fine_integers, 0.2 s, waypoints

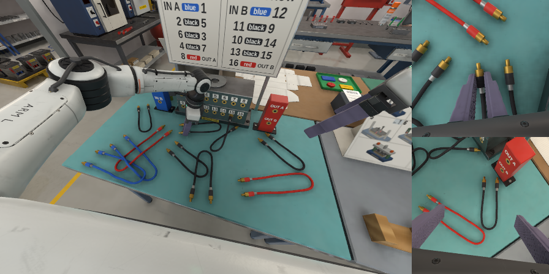R 446 -253 1106, 26 23 -94, 67 -75 0, 128. L 541 181 866, -8 29 -95, 96 29 0, 15. Base. Head 10 52. Camera 144 13 1359, 61 11 -79, 17 -98 0
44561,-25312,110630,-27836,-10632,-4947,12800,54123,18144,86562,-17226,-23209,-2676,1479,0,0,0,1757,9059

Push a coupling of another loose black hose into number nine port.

44560,-25312,110629,-27836,-10632,-4947,12800,54021,18126,87462,-17331,-23140,-2691,0,-1,-1,0,1751,9046
